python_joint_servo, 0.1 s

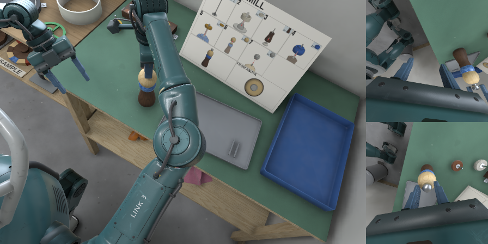R joints 113 -1 -97 53 -67 98 -79, 523 26 178, 0 0 -100, 73 68 0, 35. L joints 102 71 -92 119 -56 69 -74, 378 181 110, -1 -61 -79, 88 -38 28, 66. Torso joints 261. Base. Camera 161 -258 762, 44 16 -88, 59 -79 15
right.servo_j([1.980, -0.017, -1.700, 0.929, -1.165, 1.708, -1.373])
right.gripper.move(0.035)
left.servo_j([1.774, 1.243, -1.600, 2.077, -0.975, 1.208, -1.290])
left.gripper.move(0.066)
torso.move(0.261)
base.move(0.000, 0.000, 0.000)

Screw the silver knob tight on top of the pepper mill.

right.servo_j([1.955, -0.010, -1.662, 0.939, -1.206, 1.719, -1.824])
left.servo_j([1.724, 1.261, -1.633, 2.091, -0.949, 1.046, -1.246])
torso.move(0.264)
